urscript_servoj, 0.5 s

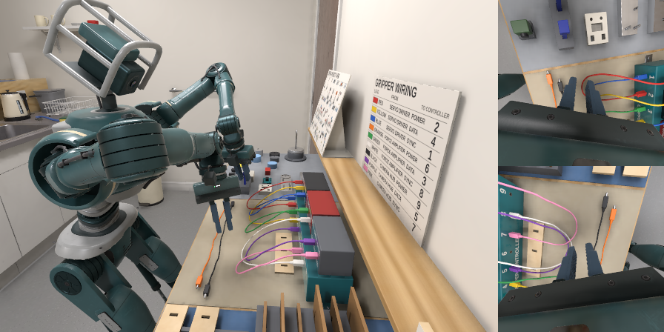R joints 116 35 -110 127 -88 90 -23, 370 -164 108, 20 -28 -94, -93 -37 -9, 18. L joints 128 30 -125 124 -82 74 -28, 388 156 107, 20 22 -95, 92 -37 10, 18. Torso joints 358. Base. Camera 492 -765 506, -9 93 -36, 100 9 -1
servoj([2.0176, 0.6138, -1.9241, 2.2206, -1.5431, 1.5721, -0.3952]) # right
rq_move(214) # right
servoj([2.2412, 0.5268, -2.1740, 2.1639, -1.4290, 1.2906, -0.4834]) # left
rq_move(214) # left
set_torso([0.358])
set_base([0.000, 0.000, 0.0000])

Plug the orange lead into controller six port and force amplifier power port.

servoj([1.9676, 0.7695, -2.0796, 2.3198, -1.5751, 1.5953, -0.1314]) # right
servoj([2.1500, 0.4127, -2.2257, 2.2157, -1.3678, 1.2952, -0.0587]) # left
set_base([0.000, 0.000, -0.0001])
